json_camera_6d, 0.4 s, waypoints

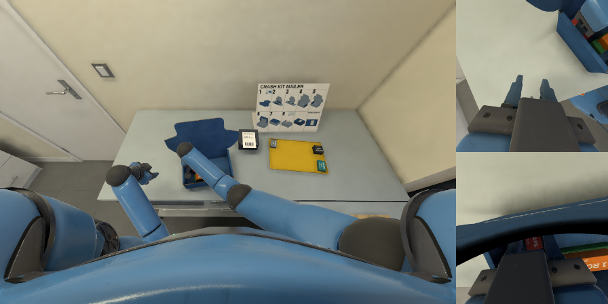R -191 85 873, -2 41 91, 99 -14 9, 43. L -370 97 738, 0 7 100, 77 64 -5, 38. Base. Head 0 58. Camera 808, 0 -53 -85
{"right": {"position": [-0.191, 0.085, 0.873], "rotation": [-0.166, -0.902, 0.399, 0.986, -0.143, 0.087], "gripper": 0.043}, "left": {"position": [-0.370, 0.097, 0.738], "rotation": [0.642, -0.765, 0.060, 0.767, 0.640, -0.045], "gripper": 0.038}, "base": [0.000, 0.000, 0.000], "head": [0.000, 1.013]}

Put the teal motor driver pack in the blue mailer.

{"right": {"position": [-0.191, 0.079, 0.863], "rotation": [-0.166, -0.902, 0.398, 0.986, -0.142, 0.088], "gripper": 0.041}, "left": {"position": [-0.370, 0.097, 0.738], "rotation": [0.642, -0.764, 0.060, 0.767, 0.640, -0.045], "gripper": 0.038}, "base": [0.000, 0.000, 0.000], "head": [0.001, 1.013]}
